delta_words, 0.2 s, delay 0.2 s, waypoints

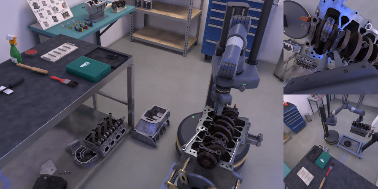R 376 847 1021, 0 100 0, 24 0 -97, 22. Base. Camera 1864, 1 60 80, 100 -2 0

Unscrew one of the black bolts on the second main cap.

R right 1 cw 49
